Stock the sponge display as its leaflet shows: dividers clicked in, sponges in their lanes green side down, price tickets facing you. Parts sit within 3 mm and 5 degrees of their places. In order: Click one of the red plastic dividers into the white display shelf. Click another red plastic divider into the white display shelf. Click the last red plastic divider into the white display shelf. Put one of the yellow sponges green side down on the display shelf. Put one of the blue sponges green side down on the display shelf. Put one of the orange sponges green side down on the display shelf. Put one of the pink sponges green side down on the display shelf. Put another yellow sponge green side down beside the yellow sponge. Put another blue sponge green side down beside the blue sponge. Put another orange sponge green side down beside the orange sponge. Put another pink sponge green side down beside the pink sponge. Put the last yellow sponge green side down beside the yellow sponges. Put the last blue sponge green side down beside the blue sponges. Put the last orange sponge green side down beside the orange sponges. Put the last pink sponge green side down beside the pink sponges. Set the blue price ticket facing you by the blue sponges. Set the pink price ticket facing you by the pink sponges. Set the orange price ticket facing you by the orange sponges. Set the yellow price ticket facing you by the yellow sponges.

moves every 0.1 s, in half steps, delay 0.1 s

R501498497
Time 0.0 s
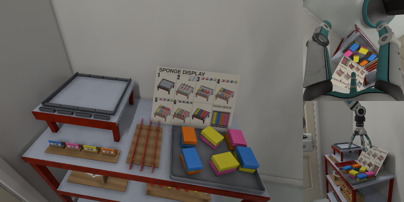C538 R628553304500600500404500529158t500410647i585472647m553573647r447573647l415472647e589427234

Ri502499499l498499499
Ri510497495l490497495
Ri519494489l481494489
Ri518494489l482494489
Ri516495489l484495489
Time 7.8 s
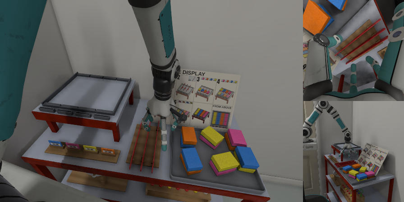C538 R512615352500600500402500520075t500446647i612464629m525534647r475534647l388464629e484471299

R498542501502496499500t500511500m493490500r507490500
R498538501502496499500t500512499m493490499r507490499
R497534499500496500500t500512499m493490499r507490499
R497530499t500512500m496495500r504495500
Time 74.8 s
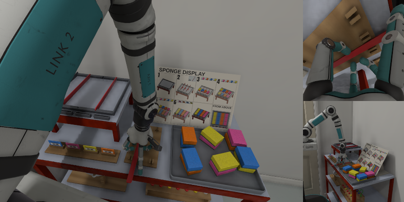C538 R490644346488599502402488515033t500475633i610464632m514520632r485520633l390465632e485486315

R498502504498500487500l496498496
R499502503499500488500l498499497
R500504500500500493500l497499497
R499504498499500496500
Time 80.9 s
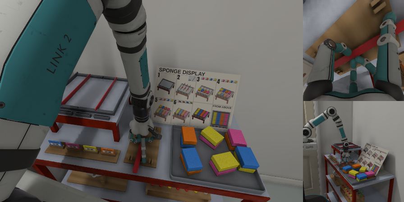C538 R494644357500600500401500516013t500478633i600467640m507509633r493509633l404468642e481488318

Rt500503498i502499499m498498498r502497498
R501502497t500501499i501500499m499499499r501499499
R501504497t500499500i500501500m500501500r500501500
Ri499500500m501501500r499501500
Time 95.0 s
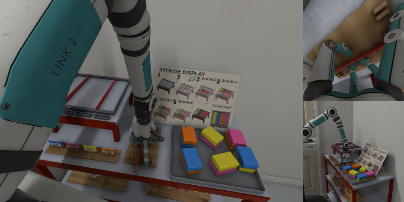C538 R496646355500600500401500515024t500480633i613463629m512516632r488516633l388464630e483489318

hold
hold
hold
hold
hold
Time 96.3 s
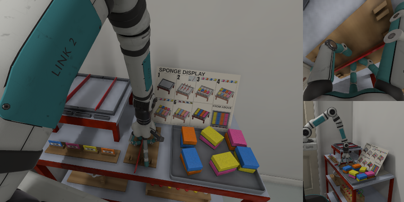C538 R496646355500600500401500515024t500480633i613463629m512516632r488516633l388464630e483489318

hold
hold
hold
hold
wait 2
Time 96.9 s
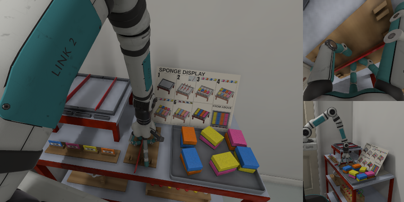C538 R496646355500600500401500515024t500480633i613463629m512516632r488516633l388464630e483489318

hold
hold
hold
hold
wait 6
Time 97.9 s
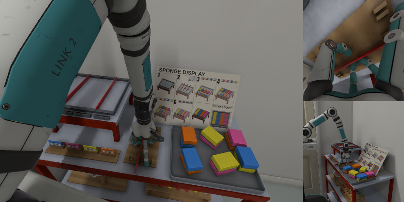C538 R496646355500600500401500515024t500480633i613463629m512516632r488516633l388464630e483489318

hold
hold
hold
hold
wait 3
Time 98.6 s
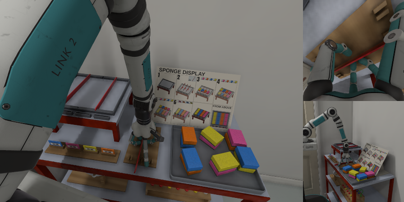C538 R496646355500600500401500515024t500480633i613463629m512516632r488516633l388464630e483489318

hold
hold
hold
hold
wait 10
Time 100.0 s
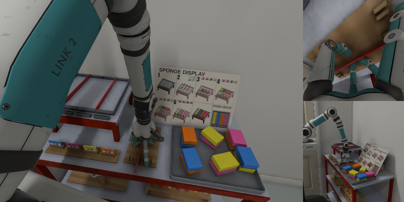C538 R496646355500600500401500515024t500480633i613463629m512516632r488516633l388464630e483489318

hold
hold
hold
hold
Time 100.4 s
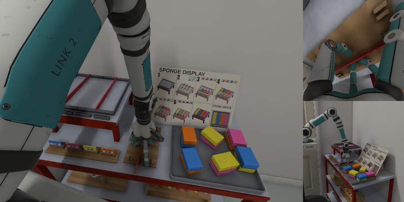C538 R496646355500600500401500515024t500480633i613463629m512516632r488516633l388464630e483489318

hold
hold
hold
hold
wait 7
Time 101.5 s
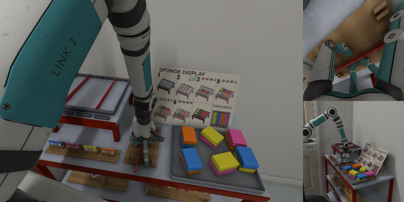C538 R496646355500600500401500515024t500480633i613463629m512516632r488516633l388464630e483489318

hold
hold
hold
hold
hold
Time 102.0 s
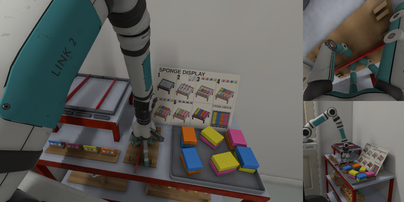C538 R496646355500600500401500515024t500480633i613463629m512516632r488516633l388464630e483489318

hold
hold
hold
hold
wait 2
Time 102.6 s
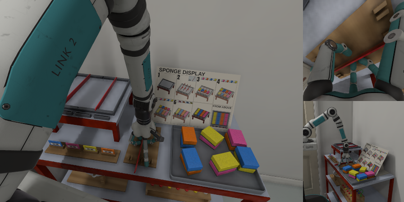C538 R496646355500600500401500515024t500480633i613463629m512516632r488516633l388464630e483489318

hold
hold
hold
hold
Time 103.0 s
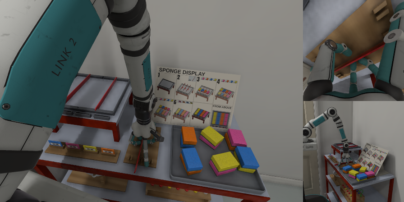C538 R496646355500600500401500515024t500480633i613463629m512516632r488516633l388464630e483489318

hold
hold
hold
hold
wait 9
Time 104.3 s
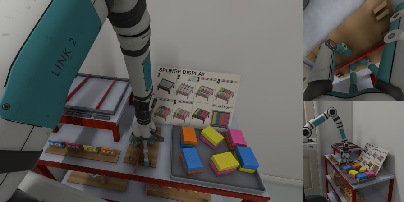C538 R496646355500600500401500515024t500480633i613463629m512516632r488516633l388464630e483489318

hold
hold
hold
hold
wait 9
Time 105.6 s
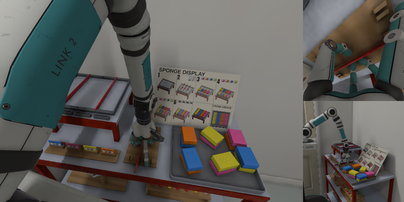C538 R496646355500600500401500515024t500480633i613463629m512516632r488516633l388464630e483489318

hold
hold
hold
hold
hold
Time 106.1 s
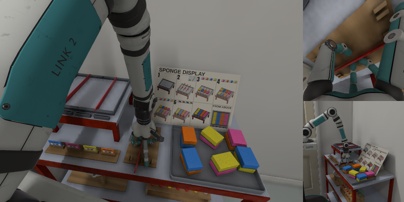C538 R496646355500600500401500515024t500480633i613463629m512516632r488516633l388464630e483489318

hold
hold
hold
hold
hold
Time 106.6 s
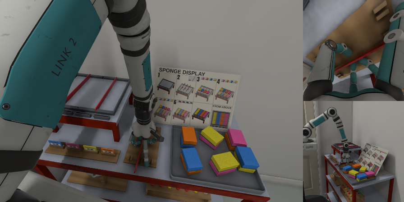C538 R496646355500600500401500515024t500480633i613463629m512516632r488516633l388464630e483489318

hold
hold
hold
hold
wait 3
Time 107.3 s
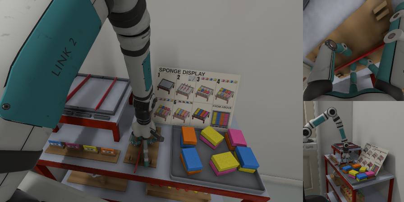C538 R496646355500600500401500515024t500480633i613463629m512516632r488516633l388464630e483489318

hold
hold
hold
hold
hold
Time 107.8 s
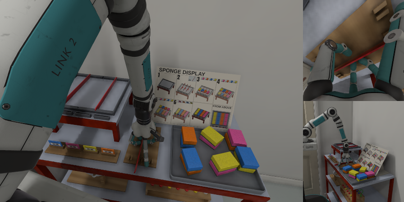C538 R496646355500600500401500515024t500480633i613463629m512516632r488516633l388464630e483489318

hold
hold
hold
hold
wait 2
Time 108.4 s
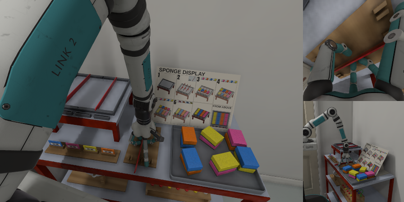C538 R496646355500600500401500515024t500480633i613463629m512516632r488516633l388464630e483489318

hold
hold
hold
hold
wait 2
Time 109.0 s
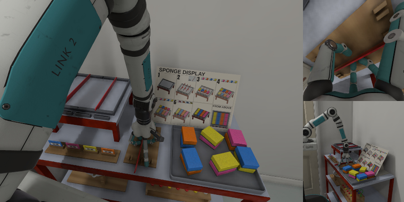C538 R496646355500600500401500515024t500480633i613463629m512516632r488516633l388464630e483489318

hold
hold
hold
hold
hold
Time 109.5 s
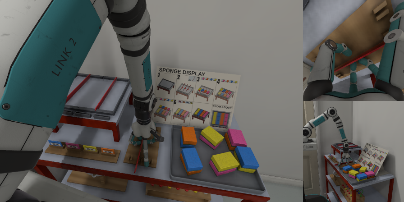C538 R496646355500600500401500515024t500480633i613463629m512516632r488516633l388464630e483489318

hold
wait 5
R502500499
hold
hold
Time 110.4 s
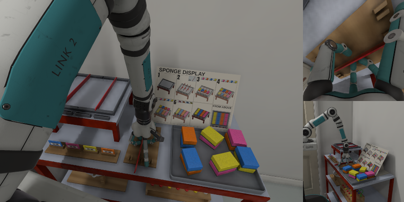C538 R496646356500600500401500515024t500480633i613463629m512516632r488516633l388464630e483489318

R502498496
hold
R503498498
hold
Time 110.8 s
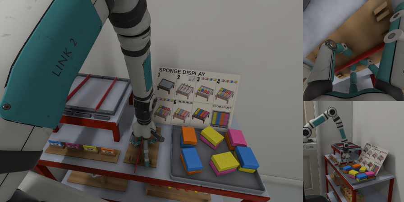C538 R497646355500600500401500515024t500480633i613463629m512517632r488516633l388464630e484490318

Rr501500499
R501500497
hold
hold
hold
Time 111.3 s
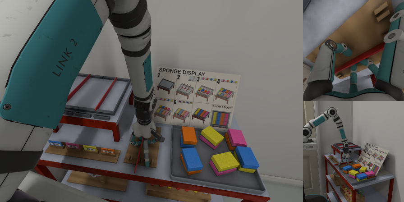C538 R497647355500600500401500515024t500480633i613463629m512517632r488516633l388464630e484490318

hold
R499498498
R497498499
R496498498
R494496499
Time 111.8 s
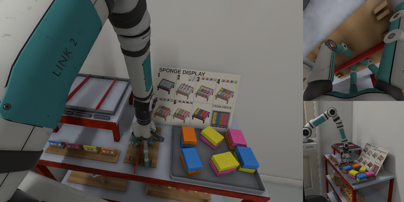C538 R496647355500600500401500515024t500480633i613463629m512517632r489516632l388464630e483490319

R494496499t500498500m501501500r499501500
R494494499t500495500m503504500r497504500
R496490498t500498500m501501500r499501500
R496484498t500496500m502503500r497503500
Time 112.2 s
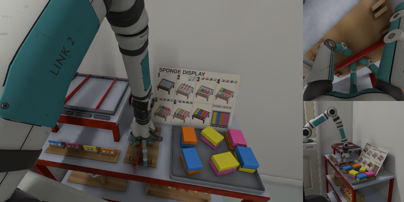C538 R495646355500600500401500515030t500477633i613463629m514519632r487518632l388464630e482489318

R498478497t500499500m501501500r499501500
R498472494t500495500m503504500r497504500
R498468489t500499500m501501500r499502500
R499470488t500496500m502503500r497504500
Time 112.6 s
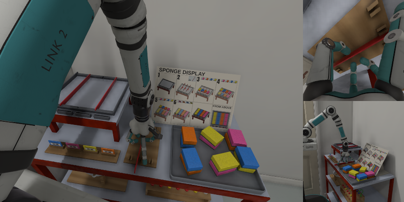C538 R494640355500600500401500515036t500473633i613463629m515521632r485521632l388464630e481484315

R501474490t500499500m501501500r499501500
R500482493t500496500m503504500r497504500
R499488496t500493503m504506503r496506503
Rt500490507m506508507r494508507
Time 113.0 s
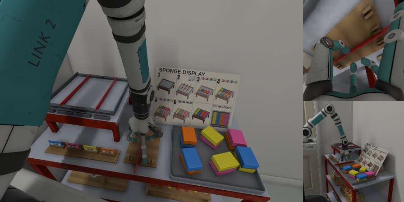C538 R494636353500600500401500515044t500469633i613463629m518524633r482525633l388464630e480481312

Rt500490510m505507509r495507509
Rt500490510m504506509r496506509
Rt500491507m507510508r493509508
Rt500491503m507510505r493510505
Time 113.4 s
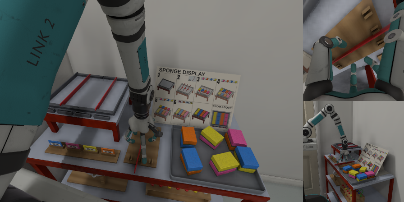C538 R494636353500600500401500515065t500458644i613463629m523532642r476533643l388464630e480481312

Rt500490502m508511504r492511504
Rt500480504m512516504r488516504
Rt500471503m518525502r483523502
Rt500468500m519526500r483523500
